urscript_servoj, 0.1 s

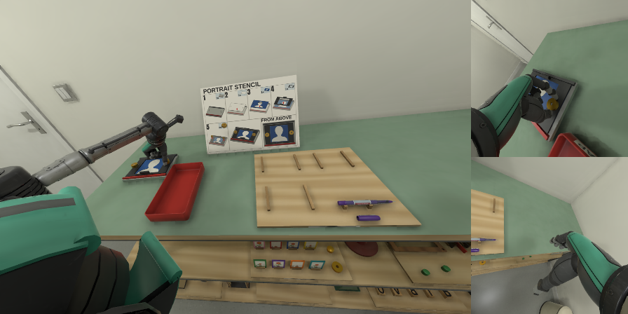R joints 95 52 -49 112 -113 102 -132, 532 -199 242, 0 0 -100, 100 0 0, 96, tips 15 -12 123, 21 106 124, 4 106 125, -13 107 122, -28 104 102. L joints 113 106 -102 98 50 -87 88, 348 690 41, 0 0 -100, 8 -100 0, 5, tips 2 -32 124, 30 -59 126, 6 -45 69, -10 -42 61, -22 -41 56. Torso joints 170. Base. Head 41 26. Camera 167 60 408, 56 59 -58, 64 -76 -14
servoj([1.6503, 0.9047, -0.8596, 1.9566, -1.9802, 1.7736, -2.3010]) # right
rq_move(0) # right
set_thumb([0.015, -0.012, 0.123]) # right
set_index([0.021, 0.106, 0.124]) # right
set_middle([0.004, 0.106, 0.125]) # right
set_ring([-0.013, 0.107, 0.122]) # right
set_little([-0.028, 0.104, 0.102]) # right
servoj([1.9764, 1.8506, -1.7791, 1.7063, 0.8674, -1.5204, 1.5398]) # left
rq_move(243) # left
set_thumb([0.002, -0.032, 0.124]) # left
set_index([0.030, -0.059, 0.126]) # left
set_middle([0.006, -0.045, 0.069]) # left
set_ring([-0.010, -0.042, 0.061]) # left
set_little([-0.022, -0.041, 0.056]) # left
set_torso([0.170])
set_base([0.000, 0.000, 0.0000])
set_head([0.7151, 0.4604])

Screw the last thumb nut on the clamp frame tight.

rq_move(233) # left
set_thumb([0.001, -0.028, 0.124]) # left
set_index([0.031, -0.062, 0.125]) # left
set_ring([-0.010, -0.042, 0.060]) # left
set_little([-0.022, -0.041, 0.055]) # left
set_base([0.000, 0.000, -0.0002])
set_head([0.7131, 0.4596])
